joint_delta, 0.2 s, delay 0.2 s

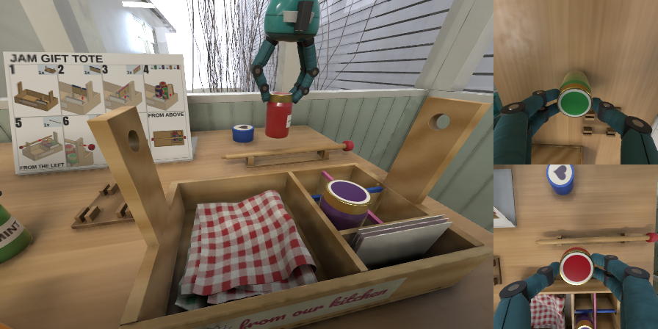R joints 97 52 -76 89 -90 84 -35, 544 -146 185, 19 0 -98, 3 -100 1, 43, tips 0 -30 145, 12 30 147, -12 30 147. L joints 72 83 -69 114 -84 75 46, 400 301 88, 0 -10 -99, 100 0 0, 43, tips 0 30 145, 12 -31 147, -12 -29 146. Torso joints 485. Base. Head -10 30. Camera 198 -16 227, 85 -15 -50, -17 -99 0

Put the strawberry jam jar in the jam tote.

R497584506688508503620485t500521493i500481495m500482496 L499500500500499499500485t500478493i500518496m500517495 B500500500 E500500
